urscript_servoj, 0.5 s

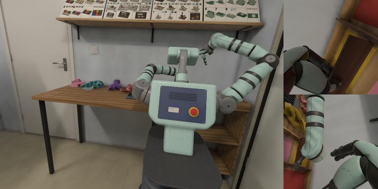R joints 26 137 53 107 146 -76 21, 456 -154 1134, 46 -16 -87, 57 81 15, 81, tips 13 -10 103, 18 89 104, 3 90 105. L joints 134 29 -92 75 101 -109 102, 680 -2 878, 10 40 -91, -99 1 -11, 1, tips 13 -31 104, 17 -44 106, 4 -45 105. Torso joints 55. Base. Camera -656 111 1158, 95 13 -27, 15 -99 6
servoj([0.4494, 2.3996, 0.9277, 1.8630, 2.5537, -1.3334, 0.3666]) # right
rq_move(0) # right
set_thumb([0.013, -0.010, 0.103]) # right
set_index([0.018, 0.089, 0.104]) # right
set_middle([0.003, 0.090, 0.105]) # right
servoj([2.3454, 0.5128, -1.5982, 1.3049, 1.7583, -1.8981, 1.7754]) # left
rq_move(251) # left
set_thumb([0.013, -0.031, 0.104]) # left
set_index([0.017, -0.044, 0.106]) # left
set_middle([0.004, -0.045, 0.105]) # left
set_torso([0.055])
set_base([0.000, 0.000, 0.0000])

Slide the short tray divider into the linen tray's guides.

servoj([0.4425, 2.3972, 0.9247, 1.8702, 2.5462, -1.3238, 0.3654]) # right
set_middle([0.003, 0.089, 0.105]) # right
servoj([2.3366, 0.5248, -1.6104, 1.3287, 1.7363, -1.8555, 1.7607]) # left
rq_move(255) # left
set_thumb([0.015, -0.043, 0.100]) # left
set_index([0.017, -0.036, 0.103]) # left
set_middle([0.004, -0.041, 0.103]) # left
set_torso([0.057])
set_base([0.000, 0.000, 0.0004])
